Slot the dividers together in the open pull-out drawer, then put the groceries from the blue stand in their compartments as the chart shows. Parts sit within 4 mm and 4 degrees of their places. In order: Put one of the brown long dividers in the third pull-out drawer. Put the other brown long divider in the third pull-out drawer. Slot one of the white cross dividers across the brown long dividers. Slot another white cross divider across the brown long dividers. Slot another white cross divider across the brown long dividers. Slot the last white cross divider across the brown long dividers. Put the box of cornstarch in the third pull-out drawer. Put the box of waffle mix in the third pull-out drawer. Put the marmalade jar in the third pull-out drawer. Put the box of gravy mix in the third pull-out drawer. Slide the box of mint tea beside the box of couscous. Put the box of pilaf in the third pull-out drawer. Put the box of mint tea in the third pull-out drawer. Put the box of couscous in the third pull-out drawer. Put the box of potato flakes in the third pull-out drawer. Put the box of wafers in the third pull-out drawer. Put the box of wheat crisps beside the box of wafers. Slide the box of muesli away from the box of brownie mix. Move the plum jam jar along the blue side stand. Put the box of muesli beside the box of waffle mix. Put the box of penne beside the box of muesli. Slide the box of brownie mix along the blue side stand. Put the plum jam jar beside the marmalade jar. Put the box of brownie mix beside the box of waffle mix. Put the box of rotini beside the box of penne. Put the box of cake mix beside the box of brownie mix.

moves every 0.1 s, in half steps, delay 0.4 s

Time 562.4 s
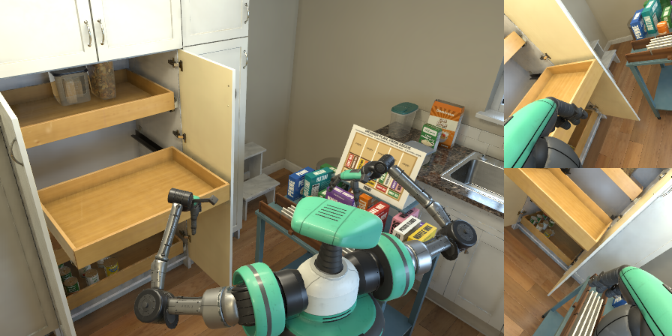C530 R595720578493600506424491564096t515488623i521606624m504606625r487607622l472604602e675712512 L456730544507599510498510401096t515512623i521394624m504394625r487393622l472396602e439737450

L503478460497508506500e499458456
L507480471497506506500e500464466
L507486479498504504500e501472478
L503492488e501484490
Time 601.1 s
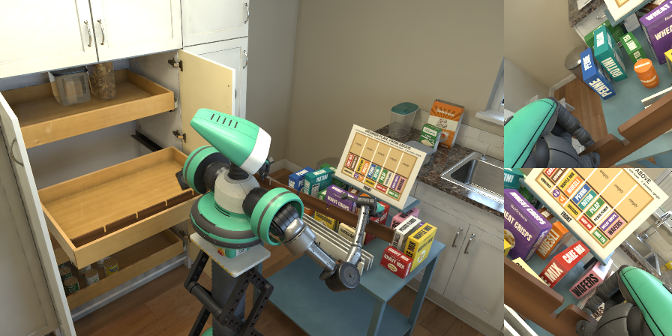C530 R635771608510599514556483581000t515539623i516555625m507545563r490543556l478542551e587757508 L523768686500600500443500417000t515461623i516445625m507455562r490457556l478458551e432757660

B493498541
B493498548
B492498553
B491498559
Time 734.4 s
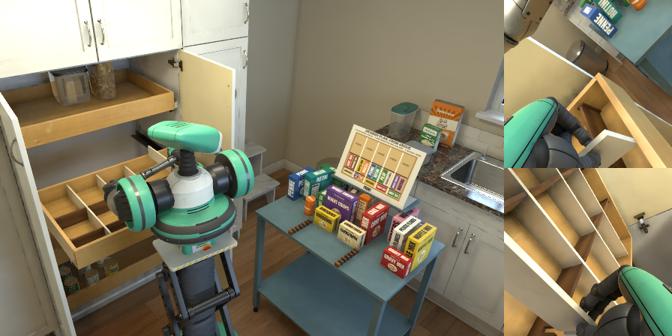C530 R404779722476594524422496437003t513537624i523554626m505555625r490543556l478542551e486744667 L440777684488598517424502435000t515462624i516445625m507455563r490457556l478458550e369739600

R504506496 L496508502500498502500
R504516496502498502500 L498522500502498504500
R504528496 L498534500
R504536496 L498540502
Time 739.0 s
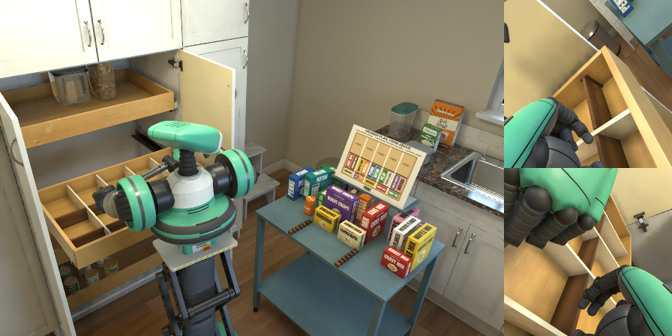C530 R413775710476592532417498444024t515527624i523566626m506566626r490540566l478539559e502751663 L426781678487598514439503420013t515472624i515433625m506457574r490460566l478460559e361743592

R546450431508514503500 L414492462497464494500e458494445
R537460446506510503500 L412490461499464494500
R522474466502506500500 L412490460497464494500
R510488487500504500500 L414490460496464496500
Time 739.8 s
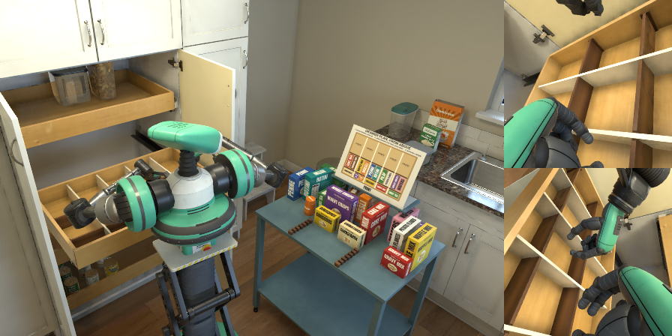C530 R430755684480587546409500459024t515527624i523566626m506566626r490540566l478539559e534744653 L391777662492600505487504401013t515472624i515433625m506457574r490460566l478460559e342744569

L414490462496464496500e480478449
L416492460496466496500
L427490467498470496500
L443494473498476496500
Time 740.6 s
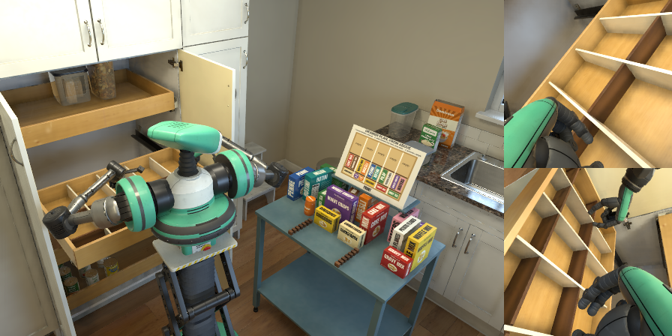C530 R430755684480587545409500460024t515527624i523566626m506566626r490540566l478539559e535743653 L356773647499600500538500407013t515472624i515433625m506457574r490460566l478460559e333738545

hold
B498499496
B491497483
B481494466
B472492449
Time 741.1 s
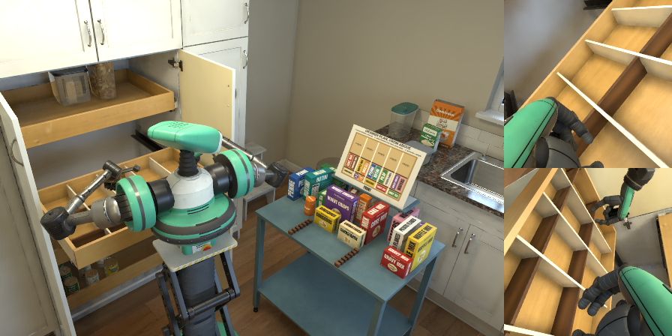C530 R431755684480587545409500460024t515527624i523566626m506566626r490540566l478539559e535743653 L353773646500600499541499409013t515472624i515433625m506457574r490460566l478460559e332738544

B466490438
B463489433
B463489434
B468491441
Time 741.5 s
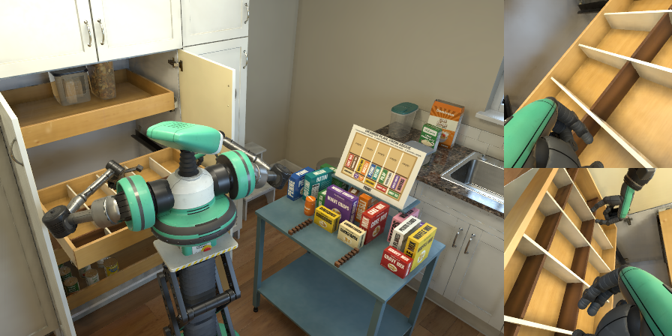C530 R438756684482587546407500464024t515527624i523566626m506566626r490540566l478539559e542743646 L359774649500600499536499407013t515472624i515433625m506457574r490460566l478460559e334738547

B475493454
B484495471
B494497486
B500496490
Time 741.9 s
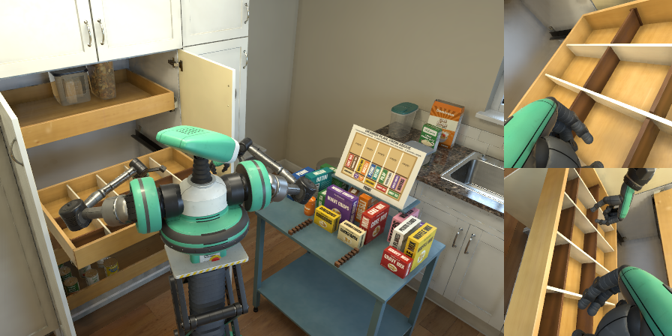C530 R476755671491587549401499484024t515527624i523566626m506566626r490540566l478539559e570743611 L392773653499600499517499401013t515472624i515433625m506457574r490460566l478460559e346738561

B503491484
B503484473
B505478462
B505473452
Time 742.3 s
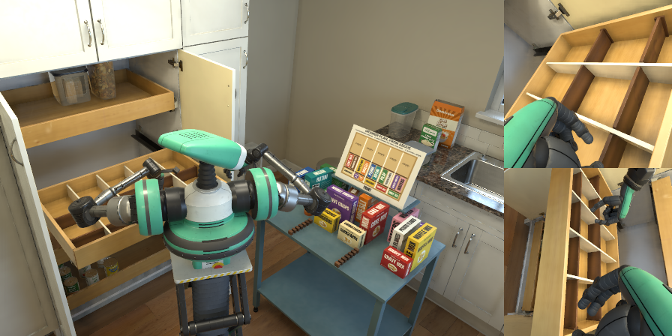C530 R487755664495586550400499491024t515527624i523566626m506566626r490540566l478539559e576743602 L402772652499600500510500400013t515472624i515433625m506457574r490460566l478460559e349738564

B507468444
B507464436
B508461429
B508458423
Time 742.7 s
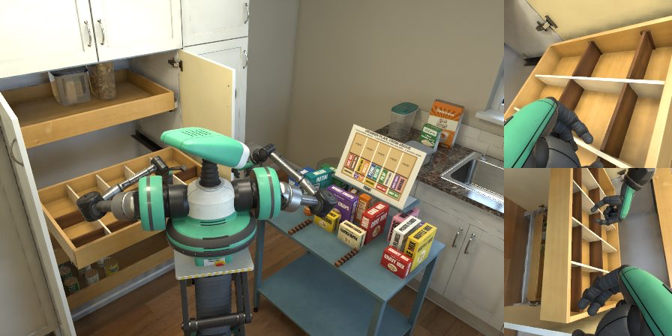C530 R499755666499587550400500498024t515527624i523566626m506566626r490540566l478539559e584743597 L414773661500600499503499400013t515472624i515433625m506457574r490460566l478460559e356738575

B508455419
B508453416
B508452414
B508452414
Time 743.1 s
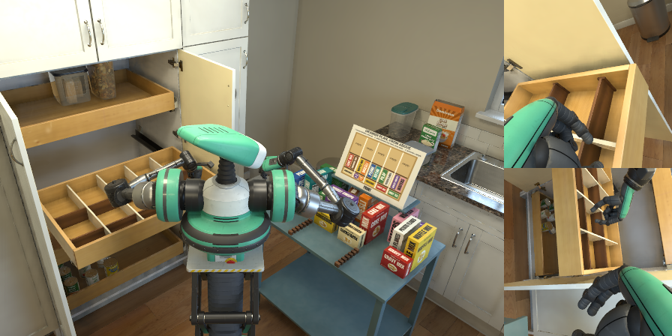C530 R533755665508587549401500516024t515527624i523566626m506566626r490540566l478539559e604743582 L448773674499600499485499401013t515472624i515433625m506457574r490460566l478460559e376738600

B508453416
B508455419
B508458423
B507461429
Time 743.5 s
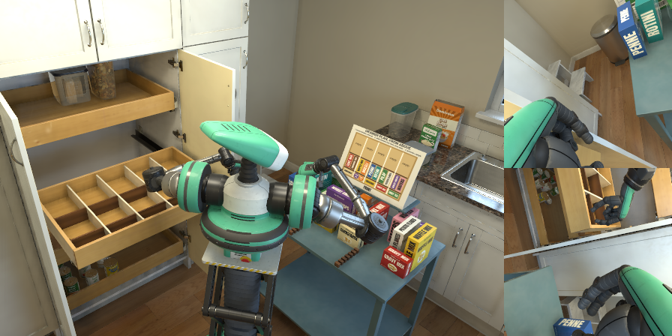C530 R577755654519587546408500538024t515527624i523566626m506566626r490540566l478539559e626743556 L496773683499600499462499407013t515472624i515433625m506457574r490460566l478460559e408738628

B507465436
B506469444
B506474453
B505479462
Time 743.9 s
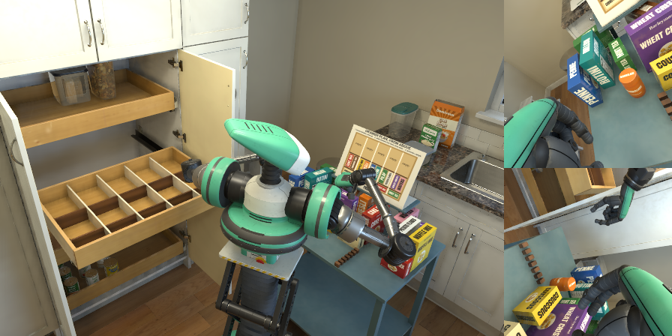C530 R616755633529587540419500559024t515527624i523566626m506566626r490540566l478539559e640743527 L543773680499600500442499419013t515472624i515433625m506457574r490460566l478460559e445738647

B504485472
B502491483
hold
hold
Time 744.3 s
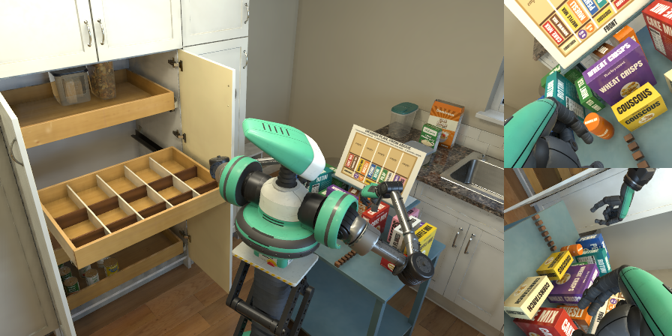C530 R639755613535587535430499571024t515527624i523566626m506566626r490540566l478539559e647743504 L576773671499600500429499429013t515472624i515433625m506457574r490460566l478460559e473738655

hold
hold
hold
hold
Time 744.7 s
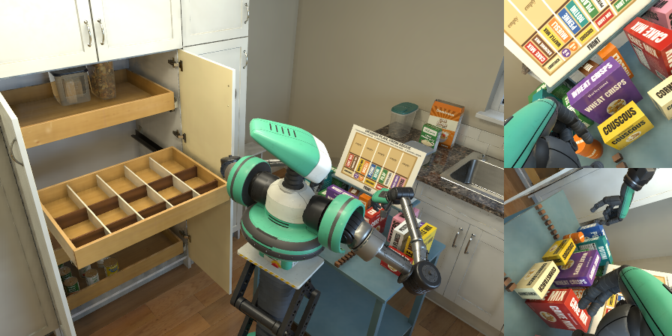C530 R647755605537587533434499575024t515527624i523566626m506566626r490540566l478539559e648743497 L587773667499600500425499434013t515472624i515433625m506457574r490460566l478460559e483738657

hold
hold
hold
Lt500502501i500497501m500500502
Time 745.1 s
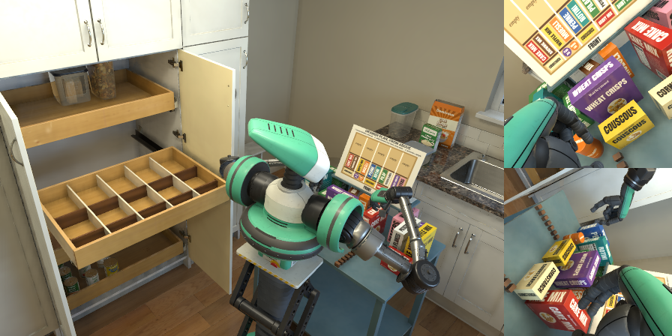C530 R646755606537587533434500575024t515527624i523566626m506566626r490540566l478539559e648743497 L586773668499600500425499433013t515472624i515433625m506457574r490460566l478460559e483738657

Lt500512502i500486502m499498515
Lt500526502i504473502m498486536
Lt500533499i506472500m497457546
Lt500527496i506477496m499447533
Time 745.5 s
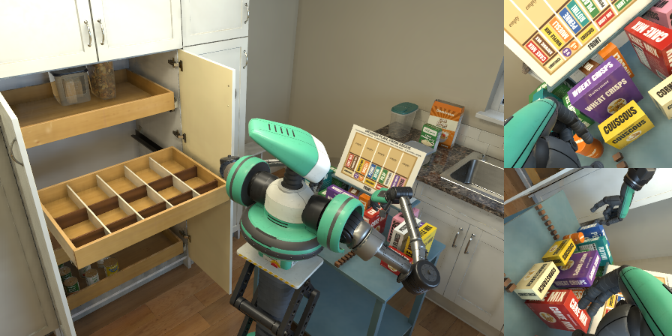C530 R646755606537587533434500575024t515527624i523566626m506566626r490540566l478539559e648743497 L586773668499600500425499433013t515473624i515433625m506457574r490460566l478460559e483738657

Li505487497m502454513
Lm503474501
hold
hold
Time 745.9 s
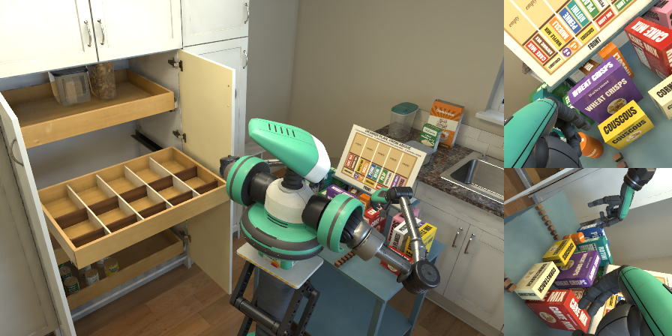C530 R646755606537587533434500575024t515527624i523566626m506566626r490540566l478539559e648743497 L586773667499600500425499433058t515497627i519407628m504442612r490460566l478460559e483738657

hold
hold
R526508505t500499500i500501500m500502500 L525504491t500492502i500505501m500502500
R553520512t500493500i500507500m500507500 L554508482t500486502i500511501m500508500
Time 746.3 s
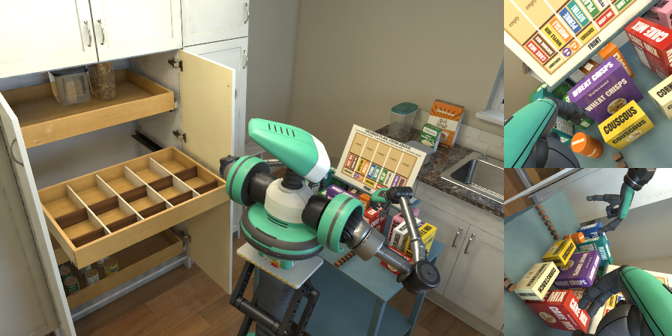C530 R646755606537587533434500575024t515527624i523566626m506566626r490540566l478539559e648743497 L586773667499600500425499433096t515511623i523394624m506394625r490460566l478460559e483738657

R581530517t500488500i500512500m500512500 L582514473t500483501i500514501m500512500
R594534521t500484500i500516500m500516500 L596516471t500487500i500512500m500512500
R600536522502498500500t500487500i500512500m500512500 L602516468500500498500t500496500i500510500m500512500
R600536524 L602516468t500496500i500504500m500510500
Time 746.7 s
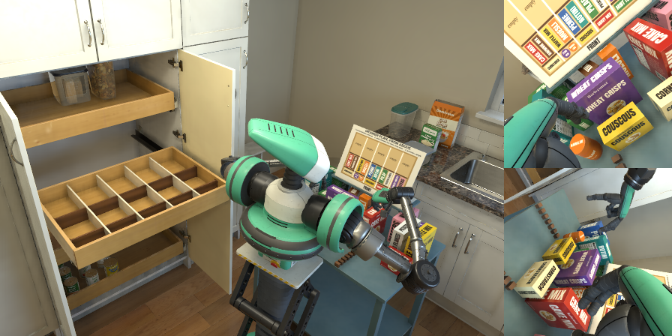C530 R651757607537587533434500575028t515525625i523568626m506569626r490540566l478539559e648744498 L591774666499600500425499434091t515505624i523400625m506396625r490460566l478460559e488740657

R598536522 L600516467i500504500m500505500e597506483
R598534522 L598516467t500496500i500501500m499500500e595500479
R598534522500500500500 L596520469502498496500t501490500i500505500m500503500r500500499l501500499e590500472
R598536524 L588528470t500497500i500501500m500502500r499500500l501500500
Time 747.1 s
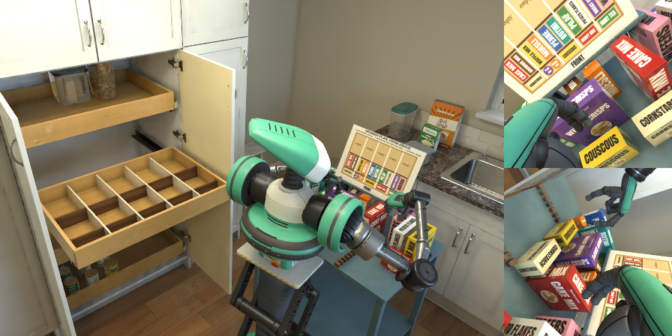C530 R668764610536587534433499574059t515510625i524584626m506584626r490540566l478539559e648746502 L608776660499600499425499433067t515494624i523413625m506411625r490460566l478460559e503743656

R594540523 L561536481t500502500r500500501
R584544520502500498500 L529540491500500498500r500500501
R555546512 L506530499t500504500
R525544507500500498500
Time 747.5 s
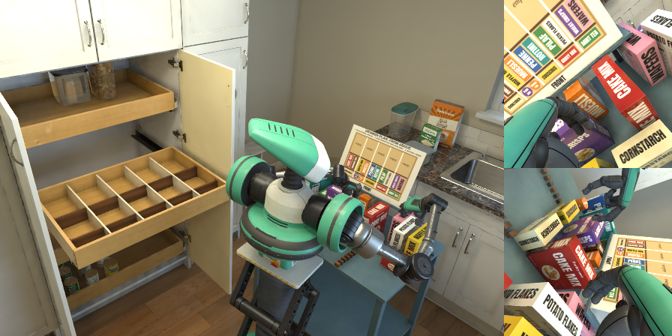C530 R689771615536587533433499574062t515508625i524585626m506585626r490540566l478539559e649748512 L628781653500600500426500433055t515486624i523417625m506415625r490460565l479460559e523744651

R508528501
R502510500
hold
hold
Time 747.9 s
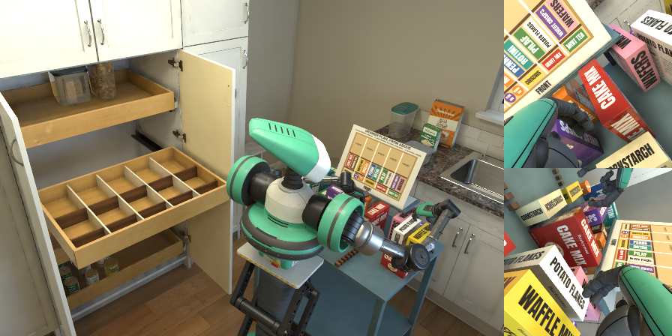C530 R704781618536587534433499574062t515508625i524585626m506585626r490540566l478539559e650747524 L634787651500600500426500433059t515490624i523416625m506415625r490460566l479460559e530746647

R502520498 L500524498
R506540499498502498500 L500548498
R504550498 L500562496
R502544500 L502560498
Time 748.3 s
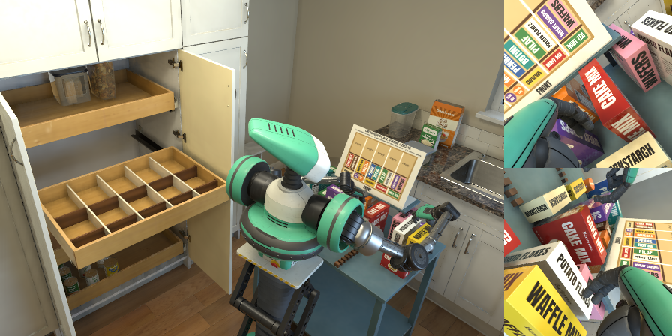C530 R704784618537587534433499574062t515508625i524585626m506585626r490540566l478539559e650748526 L634787651501600500426501433060t515491624i523416625m506415625r490460566l479460559e530746647

R500542500 L500556498
R500536500 L500550500
R500522500 L498546500e501510492
L500546498i501499500e503508492
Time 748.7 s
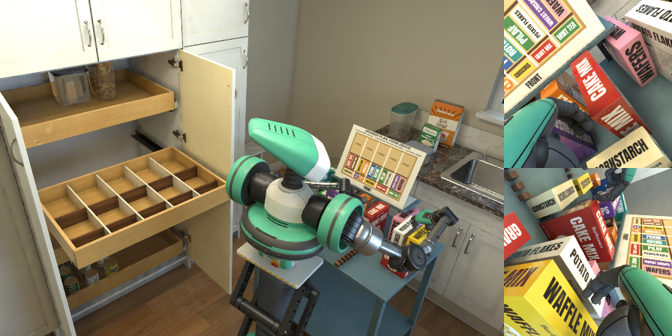C530 R705791618538587533433501575062t515508625i524585626m506585626r490540566l478539559e649750526 L635796651501600500426500433060t515491624i523416625m506415625r490460566l479460559e530749645

L500544498
L500540498
L500524500
hold
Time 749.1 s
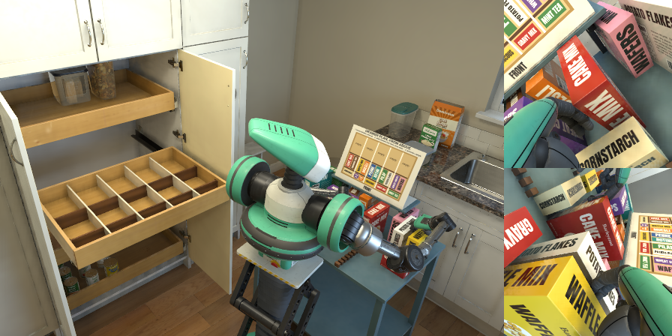C530 R705797618538587533433501575062t515508625i524585626m506585626r490540566l478539559e648752527 L635807651501600500426500433060t515491624i523416625m506415625r490460566l479460559e530752643

L500500500
hold
Rt500504500i500499500m500497500 Lt500497500i500503500m500503500
Rt500506500i500497500m500495500 Lt500495500i500505500m500505500
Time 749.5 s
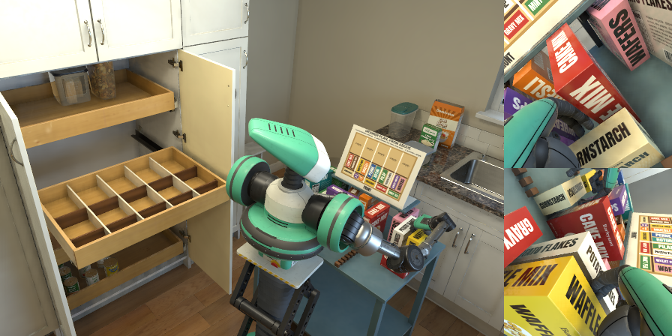C530 R705797618538587533433501575062t515508625i524585626m506585626r490540566l478539559e648752527 L635813651501600500426501433060t515491624i524415625m506415625r490460566l479460559e530754641

Rt500506500m500495500 Li500505500m500505500
Rt500504500i500497500m500494500 Lt500496500i500505500m500505500
Rt500499500i500496500m500499500 Lt500496500i500505500m500505500
Ri500495500 Lt500501500i500505500m501500500
Ri500495499 Lt500492499m500504499r500500499
Rt500509499m500495499 Lt502475495i499511498m500511497r500500497l500500498
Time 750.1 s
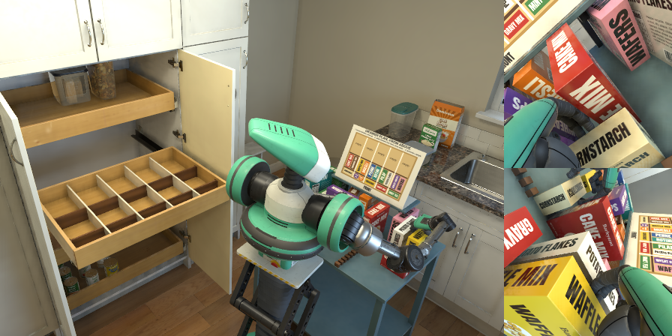C530 R705797618538587533433501575054t515513625i523582626m506581626r490540566l478539559e648752527 L635813651501600500426501433052t515487624i524419625m506420625r490460566l479460559e530754641

Rt502527495i499489498m500487496r500500497l501500498 Lt503459488i498518496m499519494
Rt503541488i498481496m499480494 Lt504458486i498521495m499521493r500500497l501500497
Rt504543486i498478495m499478493r500500497l501500497 Lt504457485i498523495m499523493r500500497
Rt504543485i498476494m499476492r500500497 Li499523494r500500497l501499498
Rr500500497l500500498 Lr500500497l500500498
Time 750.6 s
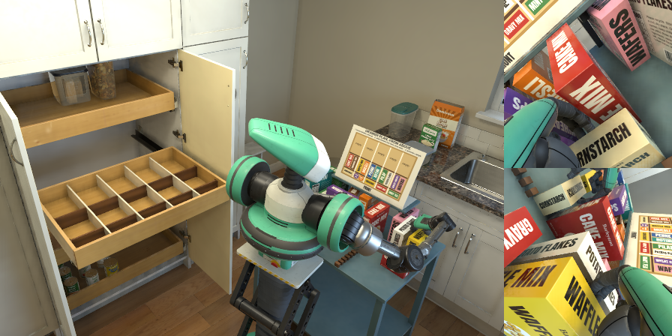C530 R705797618538587533433501575052t515512625i524578625m506579626r490540566l478539559e648752527 L635813651501600500426501433047t515484624i524422626m507422625r490460565l479460559e530754641

Rr500500497l500500498 Lr500500497l500500498
Rr500500497l500501498
Lr500499497l500499498
Rr500501497l500501498
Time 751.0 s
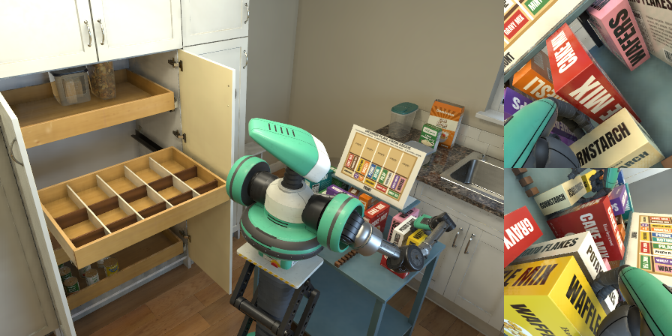C530 R705797618538587533433501575047t515516624i523578625m506578625r490540562l479539556e648752527 L635814651501600500426500433045t515483624i523423625m506423625r490460562l479460556e530754641

hold
R498494498 L500496498t505457484r500499499l500499499
R498478498r499501499l500501498 L500478498
R500454498 L500452498
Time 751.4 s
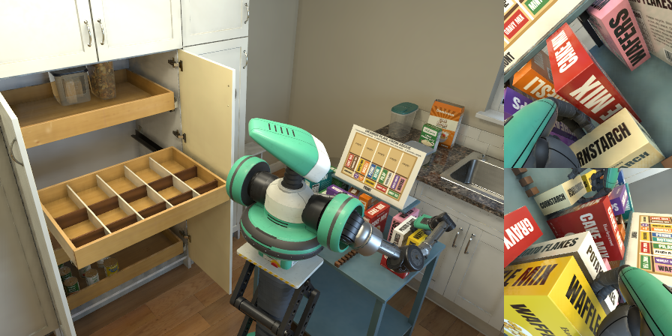C530 R705797618538587533433501575047t515516624i523578625m506578625r490540559l479540554e648752527 L635813651501600500426500433045t515483624i524423625m506423625r490460558l479459553e530754641

R500424500 L500424500r499499499l500500499
R498404498r500502499 L498406500
R496394498 L498396500e503464525
R496394498 L500394498e507460523
R496396498 L500394500e510462519
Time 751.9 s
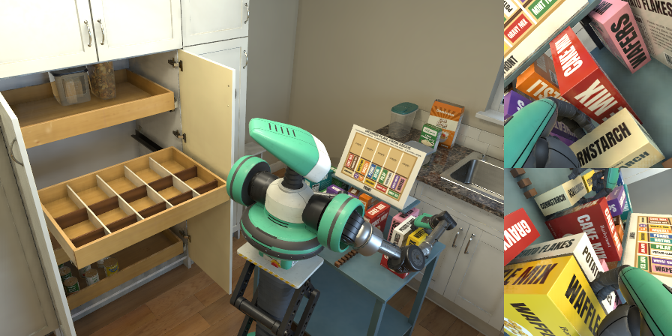C530 R705794618538587533433501575047t516516624i523578625m506578625r490541557l478542551e648751527 L635810651501600500426500433045t515483624i524423625m507423625r490459557l478458552e530754642

R496396498 L498394500e512462518
R491396495 L494394503e508460517
R477402491500498500500 L483398506e502462518
R447420486500496500500 L456416515500496500500e477472523
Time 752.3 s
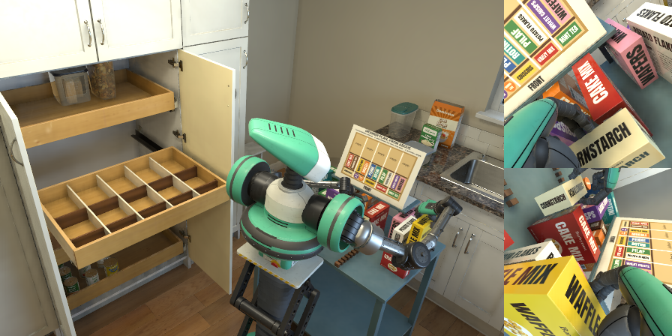C530 R705774618538587533434501575047t516516624i523578625m506578625r490543556l478542551e651745525 L635790651501600500426501433045t515483624i524423625m507423625r490458556l478458551e530747646

R420444479500494500500 L427442526500494502500
R400466474500492500500 L405468537500494502500
R395480472500490500500 L395488540500494500500
R392488473500490500500 L393498540500492500500
